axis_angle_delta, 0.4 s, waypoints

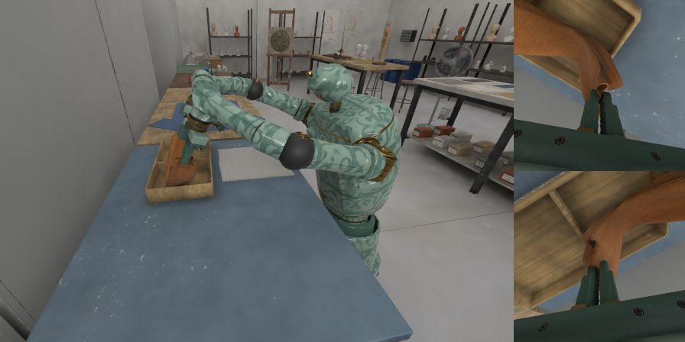R 742 -93 167, 41 13 -90, 18 96 22, 4. L 734 107 167, 43 -8 -90, -26 94 -21, 5. Base. Camera 640 812 525, -17 -84 -51, -98 19 1

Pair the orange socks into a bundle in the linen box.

right position: -3.7 0.5 -5.4; rotation: 0.32 0.92 0.23 2.6; gripper: 0.6
left position: -3.6 -1.0 -5.4; rotation: -0.32 0.89 -0.32 3.0; gripper: 0.0
base: 0.0 0.0 0.0
